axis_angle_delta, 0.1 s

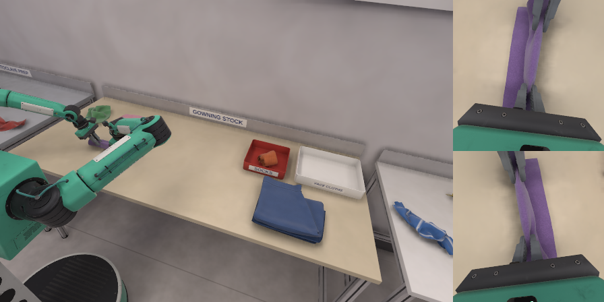R 620 -38 39, 19 35 -92, 98 -4 19, 9. L 625 101 39, 17 -36 -92, -98 3 -20, 9. Base. Camera -236 -860 901, 76 18 -62, 29 -96 7

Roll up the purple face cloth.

right position: -0.1 0.0 0.3; rotation: 0.02 1.00 0.00 8.1; gripper: 0.7
left position: -0.1 0.0 0.3; rotation: 0.04 1.00 0.00 8.3; gripper: 0.8
base: 0.0 0.0 0.0
